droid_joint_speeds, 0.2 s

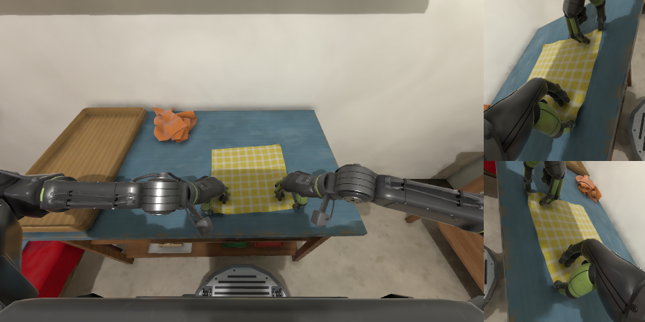R joints 56 65 -79 134 50 -51 26, 347 -144 776, 0 0 -100, 66 75 0, 34, tips 14 23 125, 24 71 125, 7 71 125, -10 40 66, -21 39 59. L joints 67 50 -94 138 33 -63 56, 333 78 776, 0 0 -100, -75 66 0, 34, tips 14 -23 125, 24 -71 126, 7 -71 125, -10 -40 66, -21 -39 59. Torso joints 329. Base. Head 0 51. Camera 97 0 1291, 62 0 -78, 0 -100 0

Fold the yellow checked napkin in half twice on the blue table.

[-0.02, -0.02, -0.01, -0.03, -0.03, 0.02, -0.01, 0.68, 0.004, 0.018, -0.003, -0.002, -0.006, 0.000, 0.000, -0.006, 0.000, 0.000, 0.000, 0.000, 0.000, 0.000, 0.000, -0.03, -0.03, -0.01, -0.04, -0.03, 0.01, 0.00, 0.68, 0.004, -0.008, 0.000, 0.000, 0.008, 0.000, 0.000, 0.008, 0.000, 0.000, 0.000, 0.000, 0.000, 0.000, 0.000, 0.000, 0.000, 0.000, 0.00, 0.00, 0.00]
